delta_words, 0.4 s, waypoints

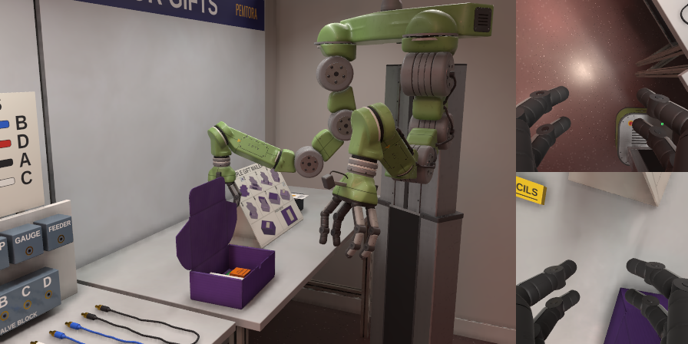R -122 462 1682, 1 100 -1, 98 -1 -17, 51, tips 18 -33 147, 18 33 147, -18 33 147, -18 -33 147. L 174 349 984, -23 97 -13, -48 1 88, 70, tips 19 43 147, 18 -42 147, -18 -43 147, -18 43 147. Base. Camera 635, 0 20 98, 100 0 0

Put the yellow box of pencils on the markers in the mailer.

R left 80 up 17 away 56 ccw 22 tipleft 1 close 1i500500500m500500500r500500500 L right 0 open 1t500501500i500500500m500500500r500500500 B500500500
